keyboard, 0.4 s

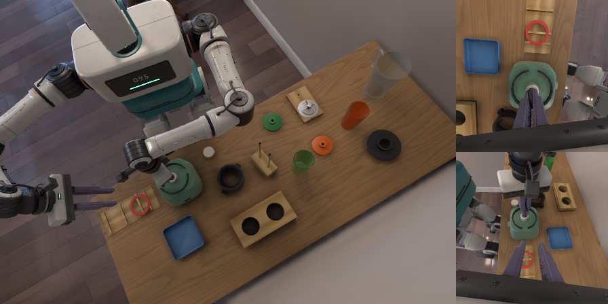R -454 799 127, 52 84 16, 30 0 -95, 30. L -310 909 217, 0 100 1, -67 -1 75, 4. Base. Camera 1067, -11 95 31, 99 11 0

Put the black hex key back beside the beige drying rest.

L> r30 w2 q4 j1 x4
